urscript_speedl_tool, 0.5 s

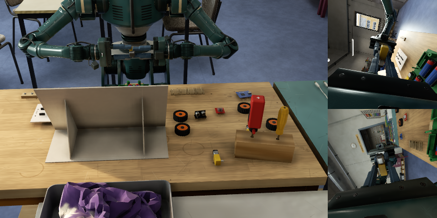R -144 632 1435, 100 0 6, 0 100 0, 30. L -116 632 1430, -100 0 -6, 0 100 0, 18. Base. Camera 844, 0 54 84, 100 0 0

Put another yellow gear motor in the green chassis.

speedl(in_tool([-0.003, 0.002, -0.105, -0.14, 0.00, -0.01]), a=5) # right
rq_move(185) # right
speedl(in_tool([-0.002, 0.022, -0.040, -0.36, 0.02, 0.00]), a=5) # left
rq_move(227) # left
set_base([0.000, 0.000, 0.000])
